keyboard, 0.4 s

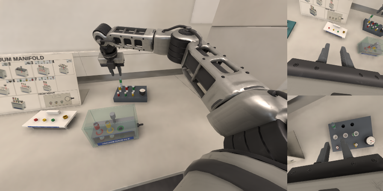R -154 219 513, -2 91 42, 100 0 5, 32. L -400 134 37, -14 62 77, 98 0 18, 32. Base. Head -35 36. Camera 393, 0 59 81, 100 0 0

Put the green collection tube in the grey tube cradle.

R> a3 f17 w46 i1 e2
